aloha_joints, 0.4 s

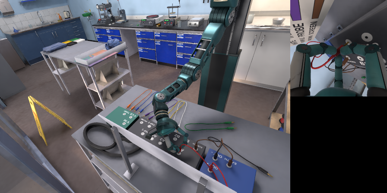R joints 11 43 46 68 -52 140, 699 66 909, 19 67 -72, -91 -15 -38, 11, tips 0 -14 136, 11 7 136, -13 7 136. Torso joints 680. Base. Camera 1043 224 1503, -59 -54 -60, -59 79 -12
[0.190, 0.746, 0.810, 1.190, -0.913, 2.451, 0.08, 0.000, -0.014, 0.136, 0.011, 0.007, 0.136, -0.013, 0.007, 0.136, 0.680, 0.000, 0.000, 0.000]

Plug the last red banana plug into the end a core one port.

[0.188, 0.748, 0.816, 1.143, -0.912, 2.476, 0.05, 0.000, -0.012, 0.134, 0.010, 0.005, 0.135, -0.010, 0.005, 0.134, 0.680, 0.000, 0.000, 0.000]
